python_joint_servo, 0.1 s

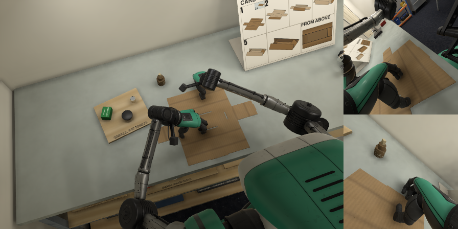R joints 68 13 -57 70 27 -80 53, 648 -45 -3, -6 2 -100, 99 -14 -6, 18, tips 16 24 106, 17 71 108, 6 44 74, -10 40 66, -21 39 60. L joints 54 32 -43 94 83 -86 -53, 477 68 16, 1 0 -100, 13 99 0, 62, tips 15 -6 125, 24 -86 125, 6 -80 125, -10 -40 62, -21 -40 56. Torso joints 230. Base. Camera -3 251 1082, 48 -12 -87, -39 -91 -10
right.servo_j([1.182, 0.222, -0.993, 1.217, 0.469, -1.388, 0.925])
right.gripper.move(0.018)
right.move_thumb(0.016, 0.024, 0.106)
right.move_index(0.017, 0.071, 0.108)
right.move_middle(0.006, 0.044, 0.074)
right.move_ring(-0.010, 0.040, 0.066)
right.move_little(-0.021, 0.039, 0.060)
left.servo_j([0.940, 0.555, -0.750, 1.647, 1.450, -1.509, -0.923])
left.gripper.move(0.062)
left.move_thumb(0.015, -0.006, 0.125)
left.move_index(0.024, -0.086, 0.125)
left.move_middle(0.006, -0.080, 0.125)
left.move_ring(-0.010, -0.040, 0.062)
left.move_little(-0.021, -0.040, 0.056)
torso.move(0.230)
base.move(0.000, 0.000, 0.000)

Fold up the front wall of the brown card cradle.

right.servo_j([1.184, 0.217, -0.991, 1.210, 0.478, -1.397, 0.920])
right.gripper.move(0.019)
right.move_index(0.017, 0.070, 0.108)
right.move_middle(0.006, 0.044, 0.075)
right.move_ring(-0.010, 0.040, 0.067)
left.servo_j([0.920, 0.552, -0.762, 1.626, 1.438, -1.492, -0.950])
left.gripper.move(0.048)
left.move_thumb(0.015, -0.012, 0.125)
left.move_index(0.024, -0.083, 0.126)
left.move_middle(0.006, -0.084, 0.125)
left.move_ring(-0.010, -0.041, 0.059)
left.move_little(-0.021, -0.040, 0.055)
torso.move(0.229)
